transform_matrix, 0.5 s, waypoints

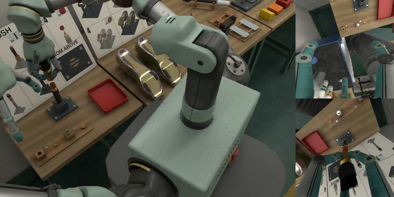R 554 -16 197, 0 1 -100, 97 24 0, 21, tips 0 -16 146, 16 9 147, -18 11 147. L 412 191 336, 0 0 -100, 1 -100 0, 142, tips 0 81 147, 70 -41 147, -70 -41 147. Base. Camera -93 349 895, 36 -51 -78, -83 -56 -1
right matrix: -0.238 0.971 -0.003 0.554 0.971 0.238 0.005 -0.016 0.006 -0.002 -1.000 0.197; gripper: 0.021; thumb: 0.000 -0.016 0.146; index: 0.016 0.009 0.147; middle: -0.018 0.011 0.147
left matrix: 1.000 0.013 -0.003 0.412 0.013 -1.000 -0.003 0.191 -0.003 0.003 -1.000 0.336; gripper: 0.142; thumb: 0.000 0.081 0.147; index: 0.070 -0.041 0.147; middle: -0.070 -0.041 0.147
base: 0.000 0.000 0.000

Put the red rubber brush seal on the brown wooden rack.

right matrix: -0.143 0.990 0.001 0.545 0.990 0.143 0.007 -0.073 0.007 0.002 -1.000 0.217; gripper: 0.006; thumb: -0.001 -0.013 0.144; index: 0.009 0.009 0.144; middle: -0.008 0.006 0.142
left matrix: 0.968 0.249 0.001 0.441 0.249 -0.968 0.000 0.148 0.001 0.000 -1.000 0.325; gripper: 0.124; thumb: 0.000 0.071 0.147; index: 0.062 -0.037 0.147; middle: -0.062 -0.037 0.147
